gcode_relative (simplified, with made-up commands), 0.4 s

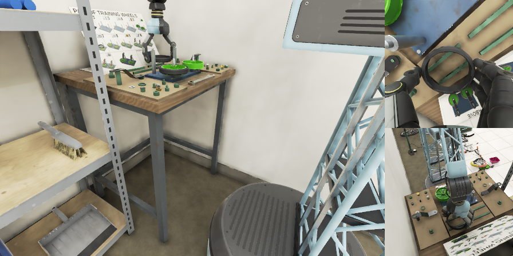R 804 -258 864, 0 0 -100, 72 69 0, 120, tips 0 -74 176, 30 63 178, 0 69 178, -30 63 178. Base. Camera 146 586 1012, 40 -78 -49, -88 -48 3

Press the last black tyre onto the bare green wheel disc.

G91 G1 X-5.2 Y0.4 Z60.5 A0.0 B0.0 C0.0 S105.3
